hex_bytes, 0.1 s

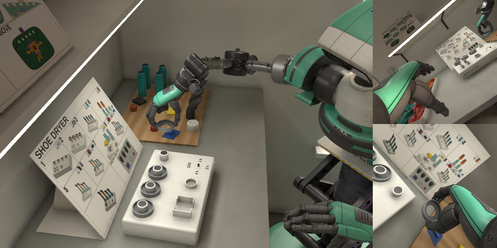R -65 687 1071, 0 100 0, -99 0 -12, 51, tips 15 13 124, 24 80 125, 6 80 125, -10 42 56, -22 42 51. L 259 614 542, -59 79 18, 75 62 -23, 96, tips 15 12 123, 21 -106 124, 4 -106 125, -13 -107 122, -28 -104 102. Base. Camera 806, 0 54 84, 100 -1 0

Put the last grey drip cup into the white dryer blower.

8F38277FA81A8007D19ED800800800800800800800800800800800800800800800800800800800800800000800800800800800800800800800800800800800800800800800800
